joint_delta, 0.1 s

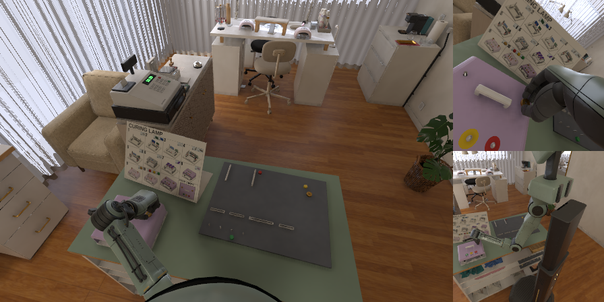R joints -35 14 94 -34 -88 58, 592 229 114, 4 -1 -100, 89 -46 4, 14, tips 18 40 148, 30 73 149, 8 73 149, -14 49 74. Torso joints 769. Base. Camera 108 -14 921, 69 -11 -72, -16 -99 0

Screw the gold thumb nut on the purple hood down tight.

R497507485494491515486t503503499i499499500m500498499r500500500 B500500500
